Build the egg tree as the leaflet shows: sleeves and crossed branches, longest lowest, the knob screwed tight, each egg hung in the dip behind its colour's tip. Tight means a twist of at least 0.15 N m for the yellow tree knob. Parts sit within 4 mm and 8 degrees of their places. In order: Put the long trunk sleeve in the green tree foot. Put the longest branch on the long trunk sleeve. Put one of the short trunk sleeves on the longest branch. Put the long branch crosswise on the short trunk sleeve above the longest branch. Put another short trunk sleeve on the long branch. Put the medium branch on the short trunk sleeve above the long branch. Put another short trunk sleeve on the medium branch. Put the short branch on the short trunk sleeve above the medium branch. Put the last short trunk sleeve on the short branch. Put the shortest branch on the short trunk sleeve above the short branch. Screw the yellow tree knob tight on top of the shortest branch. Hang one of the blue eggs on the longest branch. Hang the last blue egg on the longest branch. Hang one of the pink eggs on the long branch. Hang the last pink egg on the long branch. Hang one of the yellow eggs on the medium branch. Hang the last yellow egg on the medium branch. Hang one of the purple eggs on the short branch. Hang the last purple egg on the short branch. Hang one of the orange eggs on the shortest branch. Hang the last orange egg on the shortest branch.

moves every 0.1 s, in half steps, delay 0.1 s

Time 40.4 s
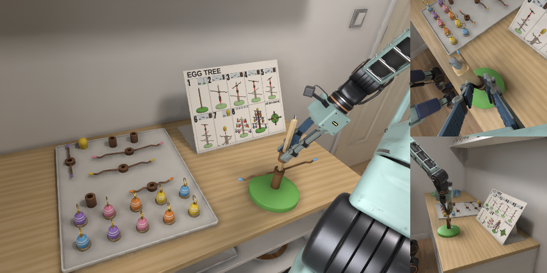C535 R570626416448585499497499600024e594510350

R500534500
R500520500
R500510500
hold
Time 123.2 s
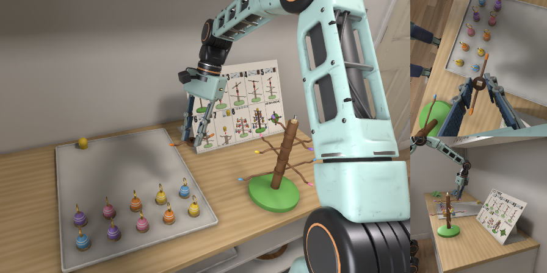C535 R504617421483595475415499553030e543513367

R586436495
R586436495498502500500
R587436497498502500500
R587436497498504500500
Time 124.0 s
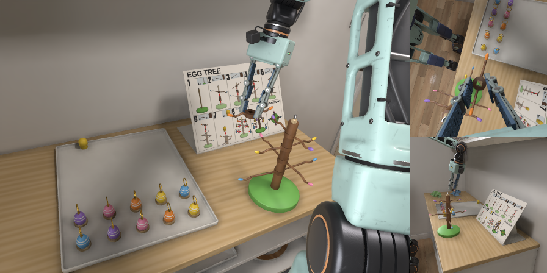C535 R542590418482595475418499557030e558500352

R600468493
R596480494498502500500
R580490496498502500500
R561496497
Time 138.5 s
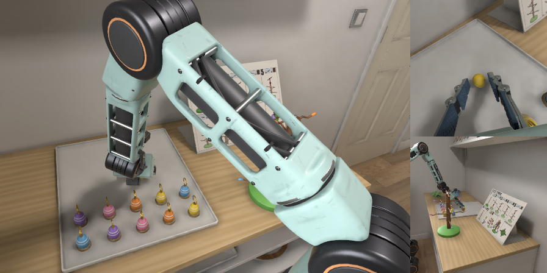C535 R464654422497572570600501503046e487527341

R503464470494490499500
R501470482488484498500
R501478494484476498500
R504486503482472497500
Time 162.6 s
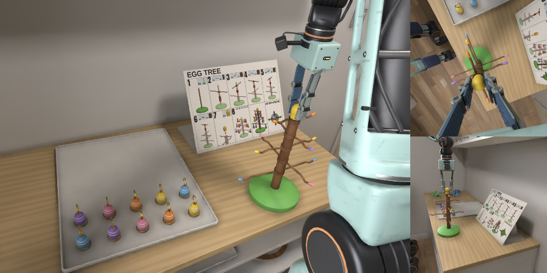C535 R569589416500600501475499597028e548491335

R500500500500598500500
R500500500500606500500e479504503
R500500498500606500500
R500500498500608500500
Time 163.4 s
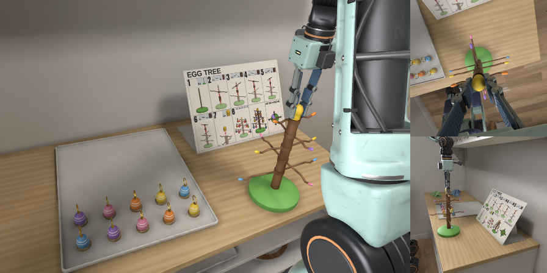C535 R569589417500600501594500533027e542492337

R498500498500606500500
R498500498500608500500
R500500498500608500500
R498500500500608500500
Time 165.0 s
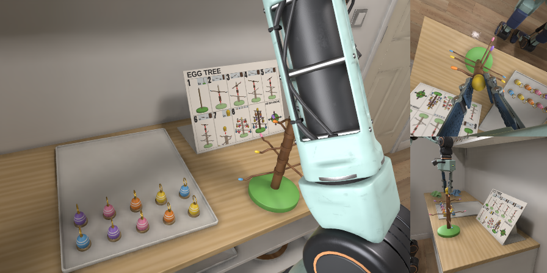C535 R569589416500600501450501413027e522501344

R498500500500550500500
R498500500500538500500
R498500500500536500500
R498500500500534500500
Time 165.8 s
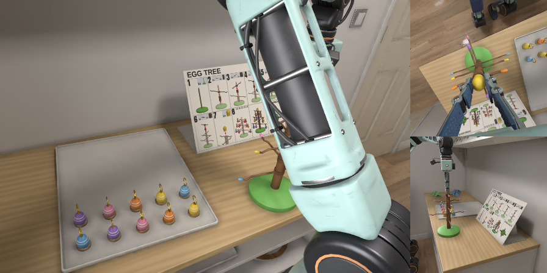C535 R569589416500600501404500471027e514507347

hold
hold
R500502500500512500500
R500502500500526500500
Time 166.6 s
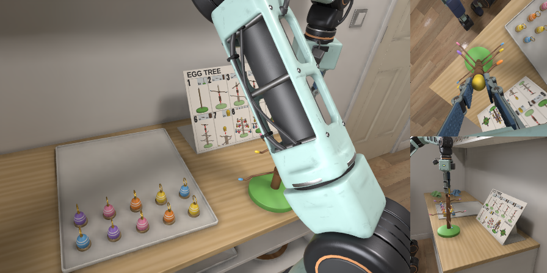C535 R569589416500600501400500507027e510511350

R500502500500514500500
hold
hold
R500502500500510500500
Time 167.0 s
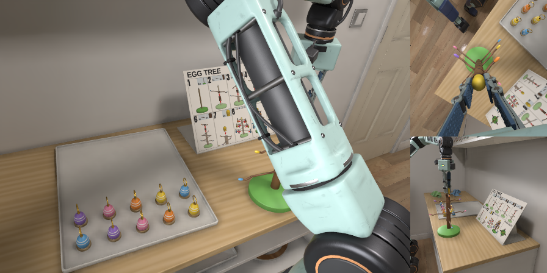C535 R569589416500600501402500518027e509512350

R500502500500518500500
R500502500500520500500
R500502500500520500500
hold
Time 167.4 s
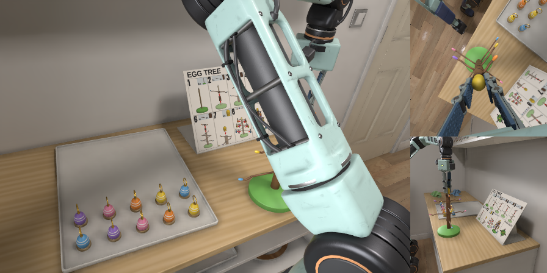C535 R569589416500600501404500529027e508514351

R500502500500504500500
hold
hold
R500502500500508500500
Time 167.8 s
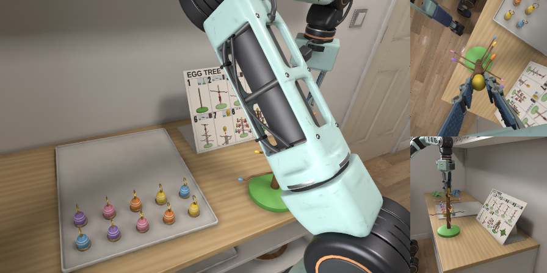C535 R569589416500600501406500534027e508514351

R500502500500518500500
R500502500500520500500
R500502500500520500500
hold
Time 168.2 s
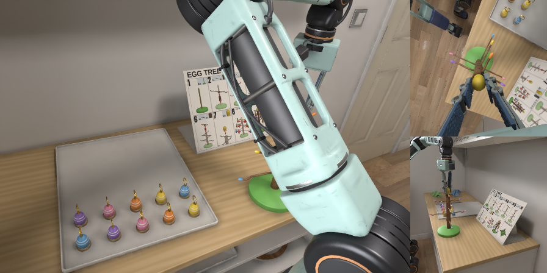C535 R569589416500600501409500542027e507515352

R502502500500504500500
hold
hold
R500502500500494500514
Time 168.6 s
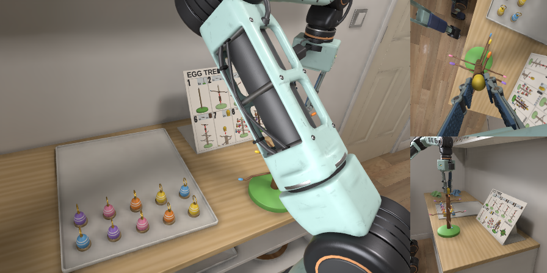C535 R569589416500600501413500548027e507516352

R500502500500484500513
R502502500500466500500e507492497
R502498500500448500500
R500498500500430500500
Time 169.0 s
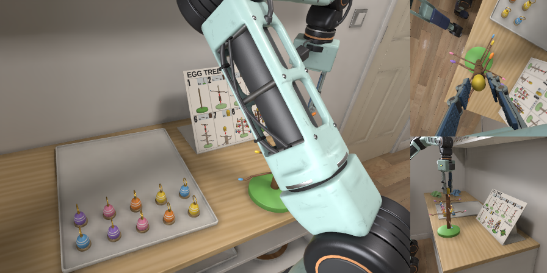C535 R569589416500600501407500537040e508515352

R500498500500416500500
R500500500500412500500
R500500500500410500500
R500500500500412500500
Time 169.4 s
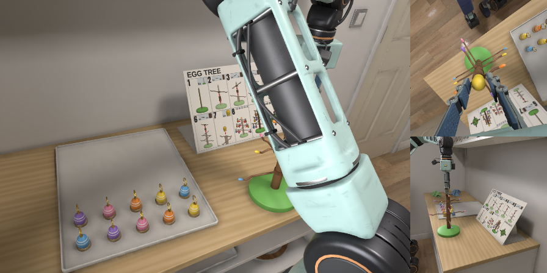C535 R569589416500600501403500478041e513508348

R500498500500414500500e527476484
R500498500500424500500
R500500500500444500500
R500500500500470500500
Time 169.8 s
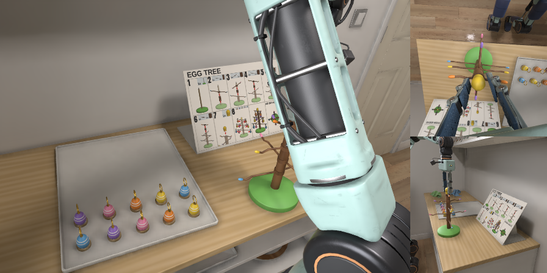C535 R569589416500600501435500424040e520502345

R500500500500490500500
hold
hold
R500500500500502500460
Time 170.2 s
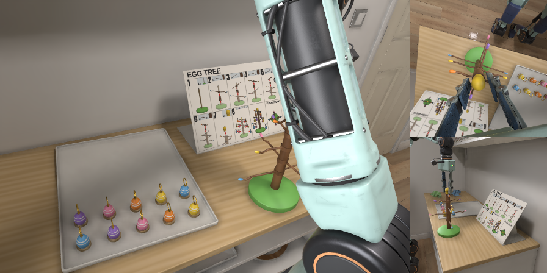C535 R569589416500600501446501416041e521501344

hold
hold
hold
hold
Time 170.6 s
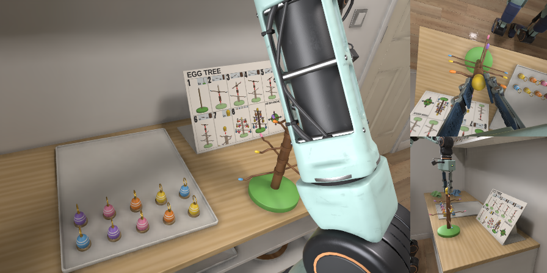C535 R569589416500600501445501416028e521501344

hold
hold
R500500500500508500500
R500500500500518500500
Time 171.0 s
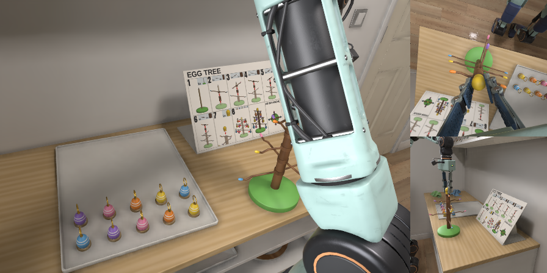C535 R569589416500600501445501417027e521501344

R498500500500522500500
R498500500500520500500
R500500500500512500500
hold
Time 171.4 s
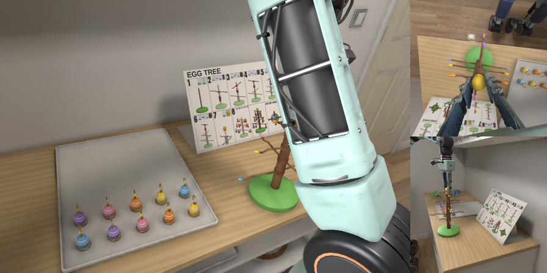C535 R569589416500600501433501426027e520502345

hold
R500500500500506500500
R500500500500516500500
R500500500500534500500
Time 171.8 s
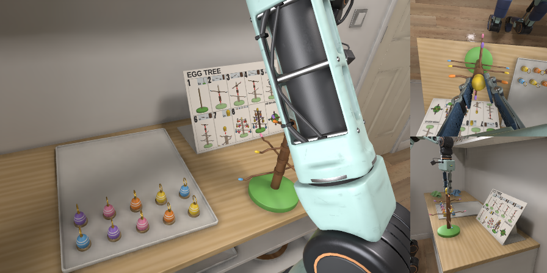C535 R569589416500600501430501428027e519503345

R500500500500552500500
R500500500500568500500
R500500500500576500500
R500500500500570500500e471528518
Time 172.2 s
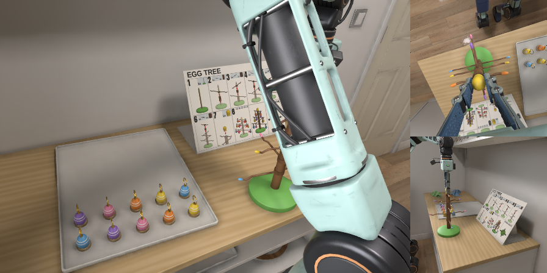C535 R569589416500600501407500464027e516506347

R500500500500556500500
R500500500500530500500
R500500500500510500500
hold
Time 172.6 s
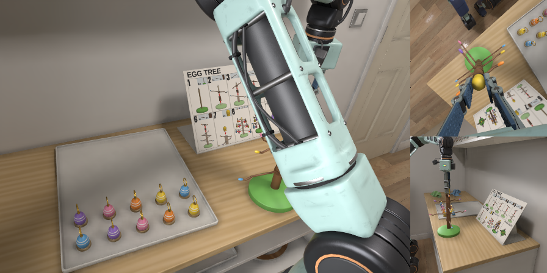C535 R569589416500600501400500497027e511510350

hold
R500500500500492500514
R500500500500484500513
R500500500500466500500
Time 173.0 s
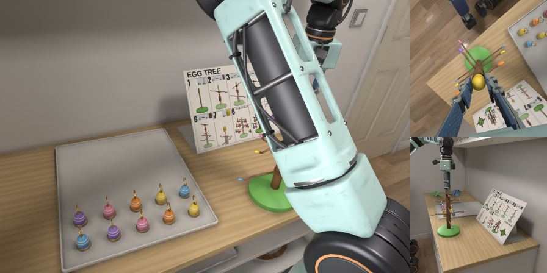C535 R569589416500600501400500493035e511510349

R500500498500446500500
R500500498500426500500
R500500500500408500500
R500500500500400500500e535472481
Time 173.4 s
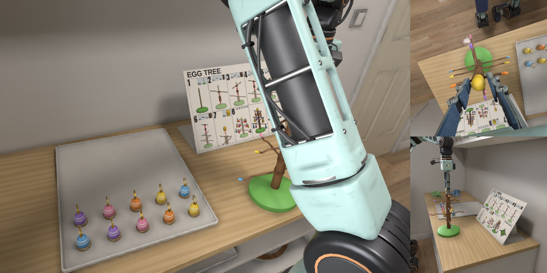C535 R569589416500600501413500450041e515506347

R500498500500398500500
R500498500500398500500
R500498500500398500500
R500500500500400500500
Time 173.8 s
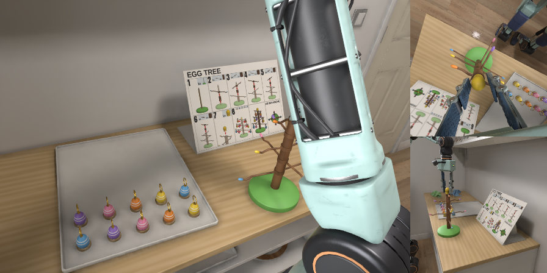C535 R569589416500600501473501404040e524500343

R498500500500400500500
R500500500500398500500e528486490
R500500500500400500500
R500500500500398500500
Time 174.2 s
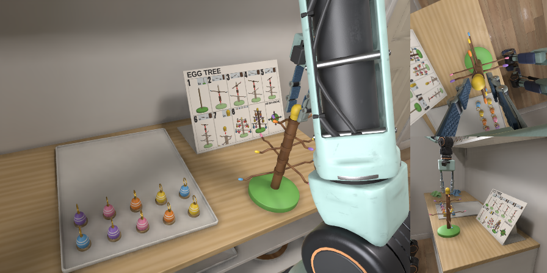C535 R569589416500600501547501412040e531496340

R500500500500400500500
R500500500500400500500
R500500502500398500500
R500500500500398500500
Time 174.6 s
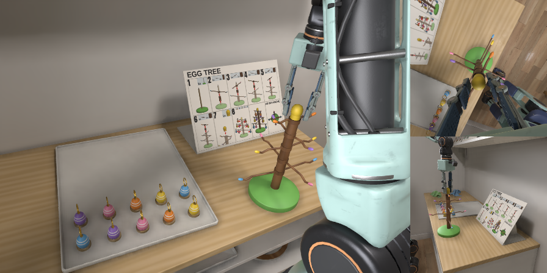C535 R569589416500600501591500459041e538493338

R500498500500398500500
R500500500500400500500
R500500500500400500500e510498498
R500500500500400500500
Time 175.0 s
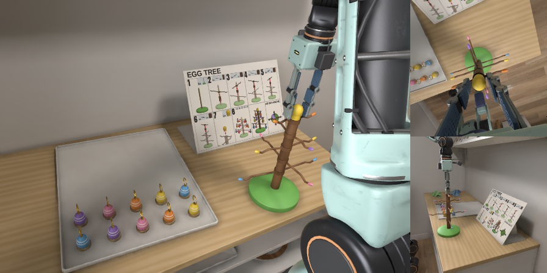C535 R569589416500600501590499543041e543492337

R500500500500398500500
R502500500500400500500
R500500500500398500500
R500500500500400498500
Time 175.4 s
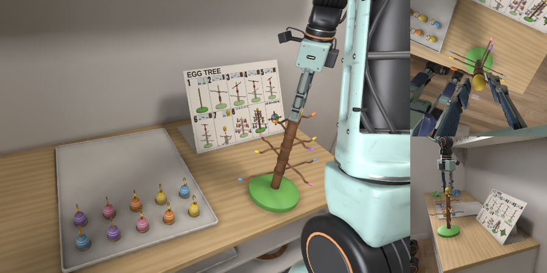C535 R569589416500600501536499593040e546491336

R500500500500404498500
R500500500500420500500
R500500500500440500500
R500500500500466500500
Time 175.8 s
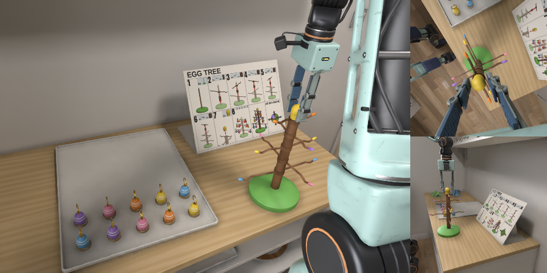C535 R569589416500600501471499596040e548491335

hold
hold
R500500500500508500460
R500500500500518500500
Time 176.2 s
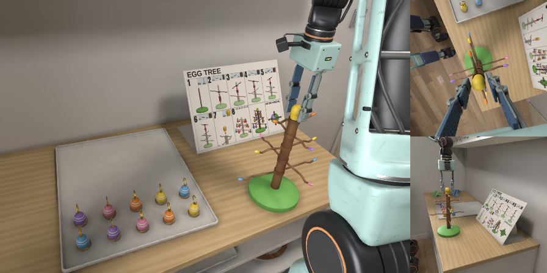C535 R569589416500600501463499593040e549491335

R500500500500534500500
R500500500500552500500
R500500500500576500500
R500500500500598500500e481502503
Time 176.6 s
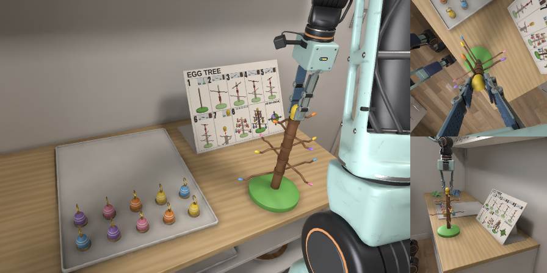C535 R569589416500600501486499599028e548491335

R500500500500608500500
R500500500500606500500
R500500498500608500500
R500500498500606500500
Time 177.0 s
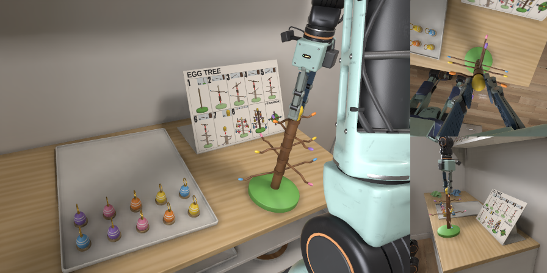C535 R569589417500600501567499575027e545491336

R500500498500606500500
R500500498500606500500e477504505
R500500498500608500500
R498500498500608500500
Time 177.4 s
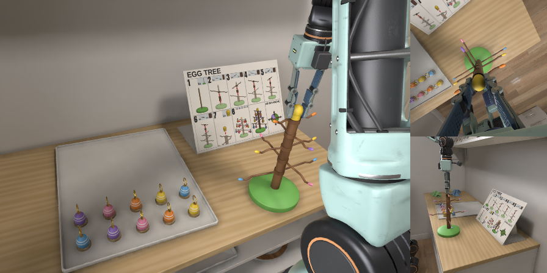C535 R569589417500600501600500503027e541492337

R498500498500606500500
R498500498500602500500
R498500498500578500500e477508505
R498500500500550500500
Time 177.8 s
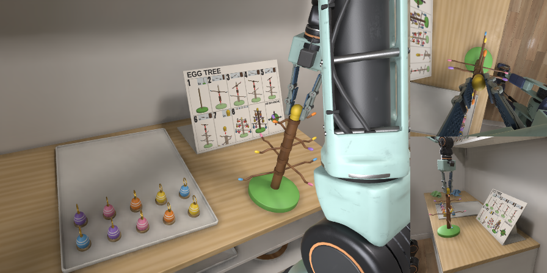C535 R569589416500600501574500433027e536494339

R498500500500538500500
R498500500500536500500
R498500498500534500500
R498500498500540500500
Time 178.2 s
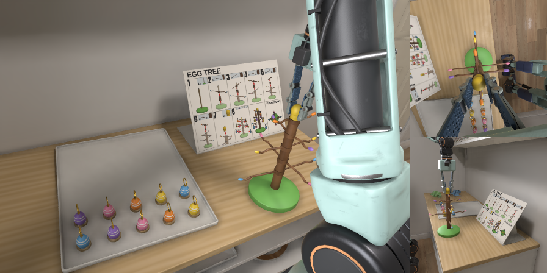C535 R569589416500600500551500414027e533495340

R498500500500566500500
R498500500500592500500e466516509
R498500500500604500500
R498500500500600498500
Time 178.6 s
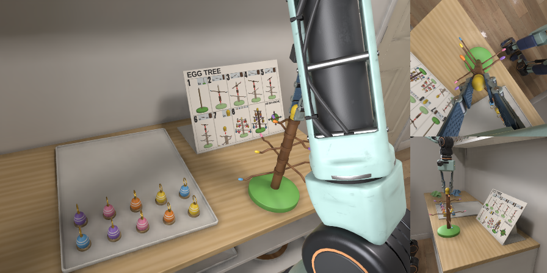C535 R569589416500600501498501400027e529497341

R498500500500578498500
R498500500500550500500
R498500500500538500500
R498500500500536500500
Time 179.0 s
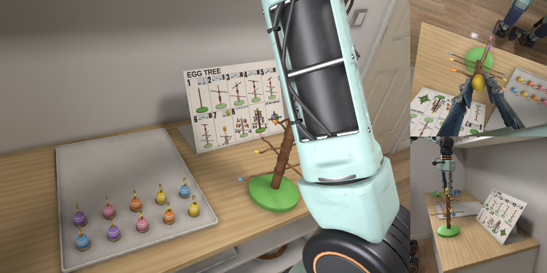C535 R569589416500600501449500414027e523500343

R498500500500536500500e481512507
R498500500500538500500
R498500500500564500500
R500502500500588500500
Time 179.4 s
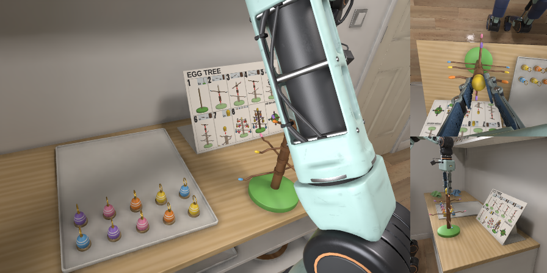C535 R569589416500600501429500430027e519503345

R500500500500582500500
R500500500500562500500
R500500500500532500500
hold
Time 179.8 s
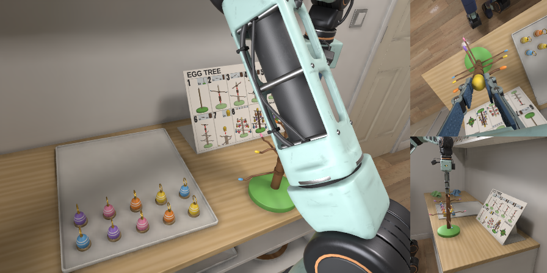C535 R569589416500600501402500482027e514508348

hold
R500500500500514500500
R500500500500528500500e485516508
R500500500500534500500
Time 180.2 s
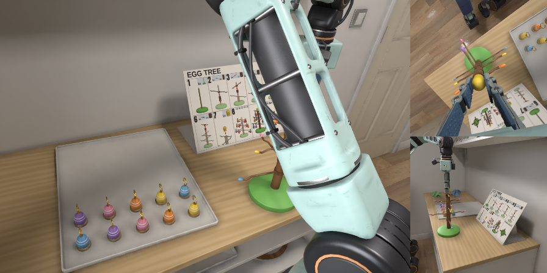C535 R569589416500600501401500487027e513508348

R500500500500534500500
R500500500500530500500
R500500500500526500500
hold
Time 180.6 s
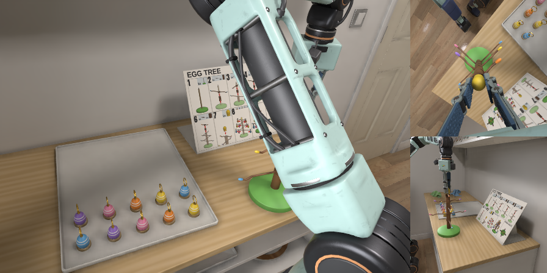C535 R569589416500600501401500514027e510512350

R500500500500504500500
hold
hold
R500500500500510500500
R500500500500518500500
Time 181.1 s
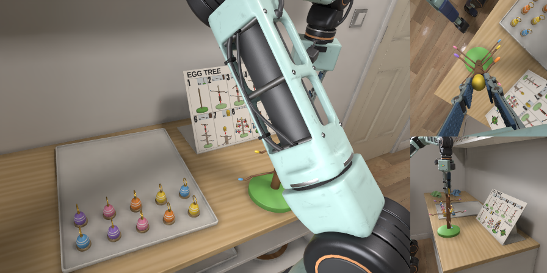C535 R569589416500600501402500518027e510512351

R500502500500520500500
R500502500500520500500
R500502500500514500500
hold
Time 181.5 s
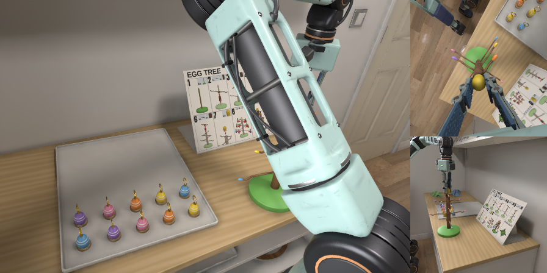C535 R569589416500600501405500532027e509514352

hold
R500502500500508500500
R500502500500516500500
R500502500500522500500
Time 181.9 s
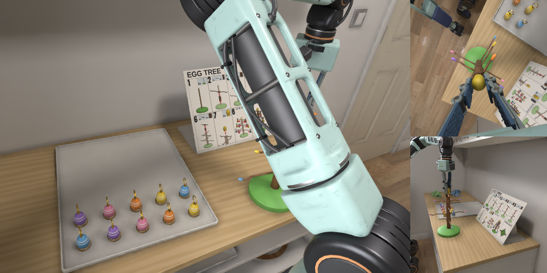C535 R569589416500600501407500536027e508514352

R500502500500520500500
R500502500500512500500
hold
hold
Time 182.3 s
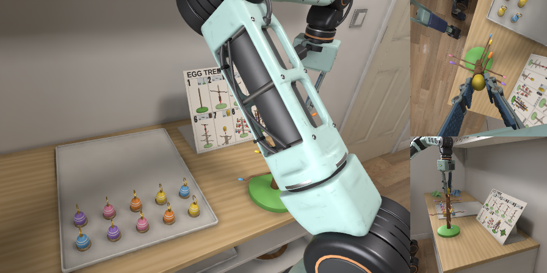C535 R569589416500600501412499547027e507516353

R500502500500494500514
R500502500500484500513
R500500500500466500500
R500498500500448500500
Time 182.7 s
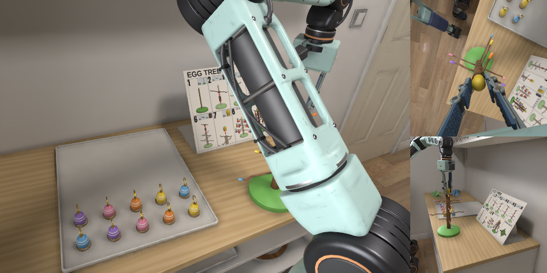C535 R569590416500600501410500543038e508515352

R500498500500430500500
R500500500500418500500e520474485
R500500500500412500500
R502500500500410500500
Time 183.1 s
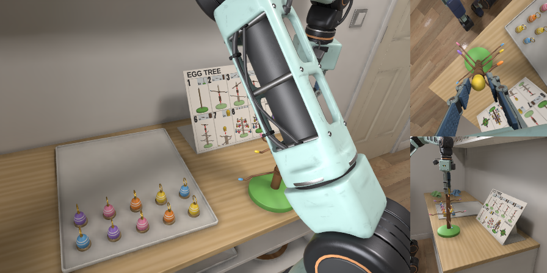C535 R569589416500600501400500494040e512510349

R502498500500410500500
R500498500502414500500
R498500500502426500500
R500500500500444500500
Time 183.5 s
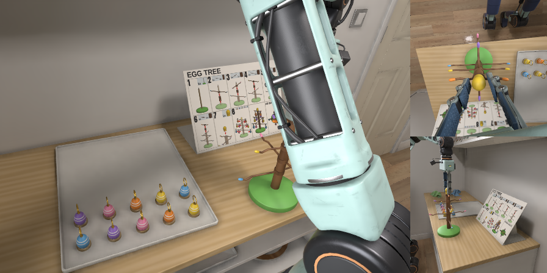C535 R569589416500600501425500433040e519503345

R500500500500468500500
hold
hold
hold
